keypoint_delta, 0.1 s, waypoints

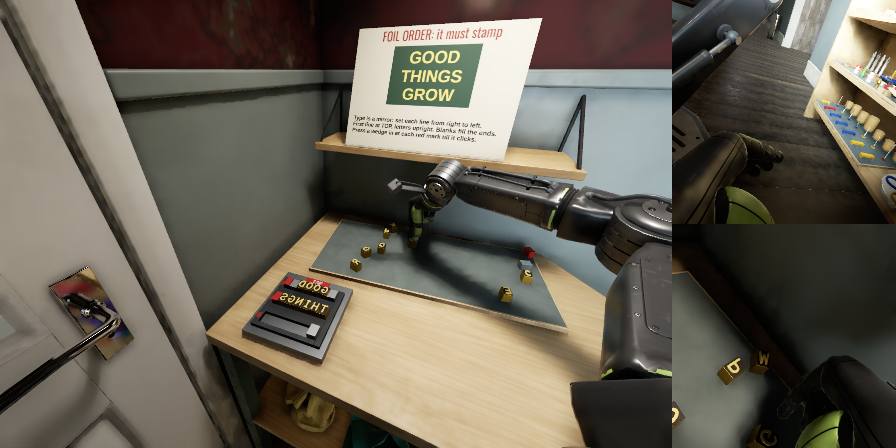R 216 388 608, -1 100 0, 5 0 100, 17, tips 15 24 124, 16 69 126, 6 43 74, -10 40 66, -21 39 59. L -307 897 -331, -18 56 -81, -96 7 26, 96, tips 15 12 123, 21 -106 124, 4 -106 125, -13 -107 122, -28 -104 102. Base. Head -26 31. Camera 1298, 0 51 86, 100 0 0

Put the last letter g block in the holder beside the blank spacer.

R499517499501499496501499505t500500500i500500500m500500500r500500500l500500499 L500500499499500501499501501 B500500500 E501500
